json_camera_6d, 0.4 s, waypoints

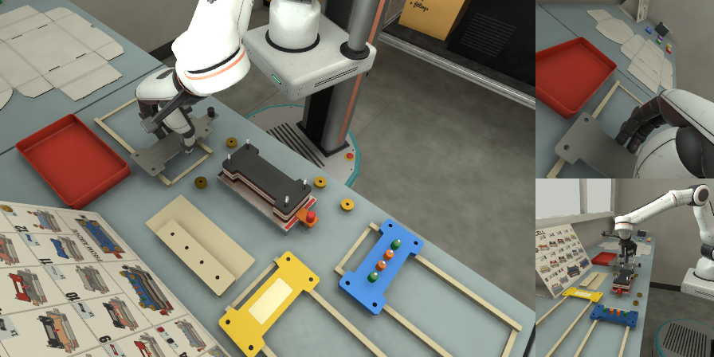R -195 -86 678, -2 54 84, -76 -55 33, 48, tips 22 32 176, 33 101 178, 8 101 178, -14 60 80, -31 60 73. Base. Camera 561, 2 -57 -82
{"arm": {"position": [-0.195, -0.086, 0.678], "rotation": [-0.646, 0.635, -0.423, -0.763, -0.554, 0.333], "gripper": 0.048, "thumb": [0.022, 0.032, 0.176], "index": [0.033, 0.101, 0.178], "middle": [0.008, 0.101, 0.178], "ring": [-0.014, 0.060, 0.080], "little": [-0.031, 0.060, 0.073]}, "base": [0.000, 0.000, 0.000]}

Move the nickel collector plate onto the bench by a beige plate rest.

{"arm": {"position": [-0.200, -0.072, 0.702], "rotation": [-0.653, 0.631, -0.419, -0.757, -0.562, 0.333], "gripper": 0.034, "thumb": [0.024, 0.057, 0.170], "index": [0.032, 0.087, 0.175], "middle": [0.008, 0.089, 0.174], "ring": [-0.014, 0.061, 0.079], "little": [-0.030, 0.059, 0.073]}, "base": [0.000, 0.000, 0.000]}
